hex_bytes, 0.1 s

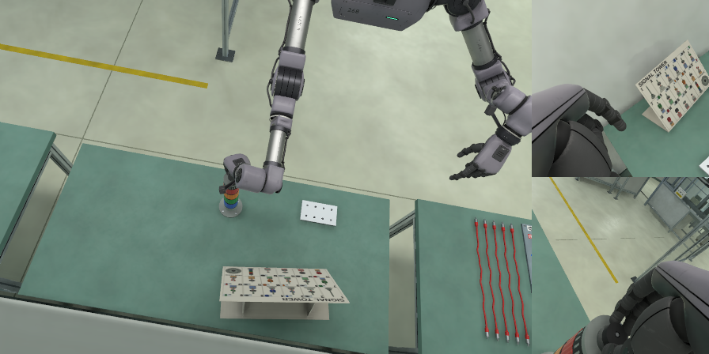R -4 1131 504, 0 100 0, -37 0 93, 17, tips 15 30 124, 22 64 125, 5 61 124, -12 43 56, -28 40 51. L 672 898 462, -22 97 12, 38 -3 93, 48, tips 15 -3 124, 24 -90 126, 5 -43 74, -11 -40 66, -27 -38 59. Base. Camera 1452, 9 91 41, 99 -10 0

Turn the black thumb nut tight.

7FD7FD8008007FF7A9D087F97E780180081380680080D8078008008008008008008008008008008008007F1800800800800800800800800800800800800800800800800800800
